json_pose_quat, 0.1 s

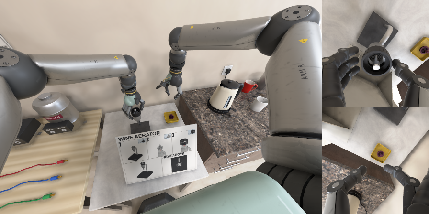R 601 -235 328, 4 3 -100, 86 50 4, 33, tips 0 -26 144, 23 103 129, 0 25 146, -23 103 129. L 599 -5 253, -1 0 -100, 43 -90 0, 67, tips 0 43 145, 23 -41 146, 0 -42 146, -23 -40 146. Base. Camera 135 -25 735, 68 -20 -71, -29 -96 0
{"right": {"position": [0.601, -0.235, 0.328], "rotation": [0.009, 0.497, 0.867, 0.021], "gripper": 0.033, "thumb": [0.000, -0.026, 0.144], "index": [0.023, 0.103, 0.129], "middle": [0.000, 0.025, 0.146], "ring": [-0.023, 0.103, 0.129]}, "left": {"position": [0.599, -0.005, 0.253], "rotation": [0.001, -0.975, -0.222, 0.002], "gripper": 0.067, "thumb": [0.000, 0.043, 0.145], "index": [0.023, -0.041, 0.146], "middle": [0.000, -0.042, 0.146], "ring": [-0.023, -0.040, 0.146]}, "base": [0.000, 0.000, 0.000]}

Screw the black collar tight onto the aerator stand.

{"right": {"gripper": 0.034}, "left": {"rotation": [0.001, -0.894, -0.448, 0.003], "gripper": 0.066, "index": [0.023, -0.042, 0.146], "middle": [0.000, -0.041, 0.146], "ring": [-0.023, -0.041, 0.146]}}
